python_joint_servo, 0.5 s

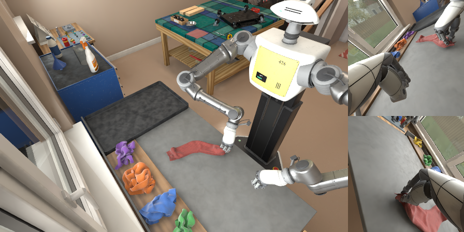R joints 64 28 -89 118 -158 80 -107, 427 27 43, 10 -14 -98, 82 58 0, 0, tips 17 44 135, 24 61 137, 7 48 68, -11 46 60. L joints 51 86 -95 114 -41 -1 113, 501 294 122, 12 -13 -98, -70 69 -17, 0, tips 22 -48 87, 19 -51 134, 7 -47 80, -10 -43 71. Torso joints 780. Base. Camera 1027 450 1061, -37 -59 -72, -81 59 -7
right.servo_j([1.113, 0.481, -1.553, 2.065, -2.762, 1.394, -1.860])
right.gripper.move(0.000)
right.move_thumb(0.017, 0.044, 0.135)
right.move_index(0.024, 0.061, 0.137)
right.move_middle(0.007, 0.048, 0.068)
right.move_ring(-0.011, 0.046, 0.060)
left.servo_j([0.897, 1.505, -1.657, 1.989, -0.712, -0.020, 1.969])
left.gripper.move(0.000)
left.move_thumb(0.022, -0.048, 0.087)
left.move_index(0.019, -0.051, 0.134)
left.move_middle(0.007, -0.047, 0.080)
left.move_ring(-0.010, -0.043, 0.071)
torso.move(0.780)
base.move(0.000, 0.000, 0.000)

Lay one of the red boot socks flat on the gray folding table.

right.servo_j([1.109, 0.706, -1.478, 2.091, -2.601, 1.050, -1.880])
right.move_thumb(0.021, 0.076, 0.120)
right.move_index(0.023, 0.028, 0.121)
left.servo_j([0.894, 1.505, -1.655, 1.989, -0.712, -0.020, 1.969])
left.move_thumb(0.023, -0.048, 0.087)
left.move_index(0.018, -0.050, 0.134)
left.move_ring(-0.010, -0.043, 0.072)
